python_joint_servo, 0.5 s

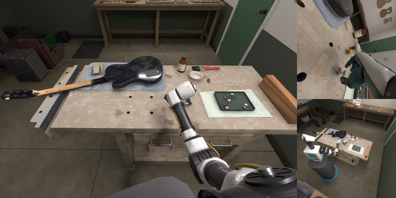R joints 19 13 84 -20 -73 10, 512 -430 46, -15 -42 -89, 95 -32 0, 19, tips 15 23 124, 15 71 125, 7 43 74, -10 40 66, -22 39 59. Torso joints 461. Base. Head -18 48. Camera 67 -28 662, 64 -20 -74, -31 -95 0
arm.servo_j([0.330, 0.232, 1.459, -0.355, -1.267, 0.172])
arm.gripper.move(0.019)
arm.move_thumb(0.015, 0.023, 0.124)
arm.move_index(0.015, 0.071, 0.125)
arm.move_middle(0.007, 0.043, 0.074)
arm.move_ring(-0.010, 0.040, 0.066)
arm.move_little(-0.022, 0.039, 0.059)
torso.move(0.461)
base.move(0.000, 0.000, 0.000)
head.move(-0.312, 0.836)

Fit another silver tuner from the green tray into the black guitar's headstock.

arm.servo_j([0.196, 0.635, 1.593, 0.532, -1.138, 0.400])
arm.move_little(-0.021, 0.040, 0.058)
